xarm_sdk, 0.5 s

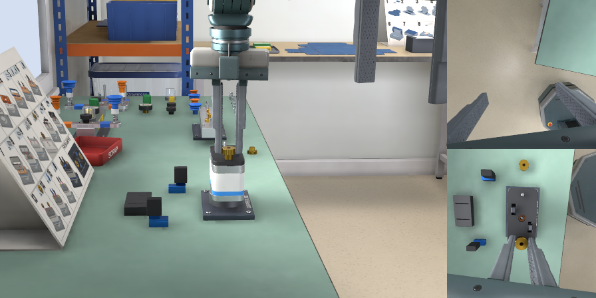R 637 -36 128, 0 0 -100, -90 45 0, 23. L 622 403 307, 0 0 -100, 0 -100 0, 128. Base. Camera 1125 1062 439, -39 -89 -26, -92 40 1
right.set_servo_cartesian([637.2, -36.1, 127.7, -179.9, -0.1, -116.4])
right.set_gripper_position(155)
left.set_servo_cartesian([621.7, 403.3, 307.3, 179.9, 0.1, 0.0])
left.set_gripper_position(850)
base.move(0.0, 0.0, 0.0)

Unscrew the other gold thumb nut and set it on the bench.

right.set_servo_cartesian([637.8, -36.5, 126.7, -180.0, 0.0, -44.9])
right.set_gripper_position(116)
left.set_servo_cartesian([622.0, 403.2, 307.1, 179.9, 0.1, 0.0])
